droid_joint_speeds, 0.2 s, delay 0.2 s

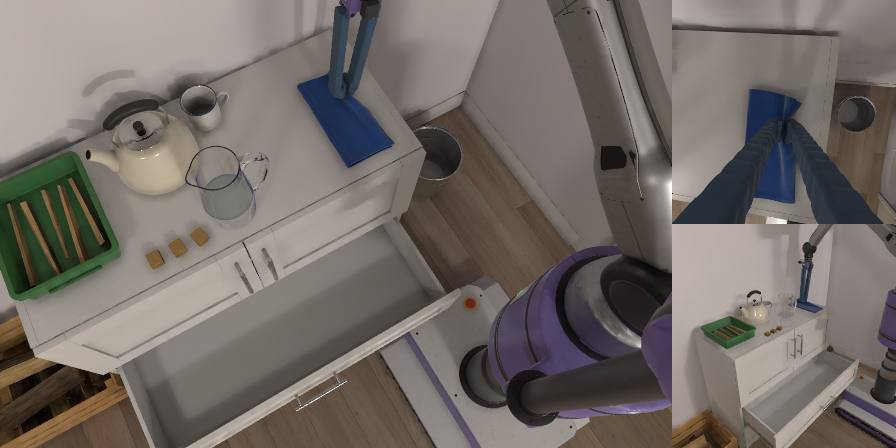R joints -4 48 93 11 38 -3, 790 99 899, 0 12 -99, -3 -99 -12, 3. Torso joints 255. Camera 94 528 2021, 32 -19 -93, -50 -87 1

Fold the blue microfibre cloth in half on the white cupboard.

[0.11, 0.00, 0.00, 0.40, 0.04, -0.42, 1.00, 0.000]
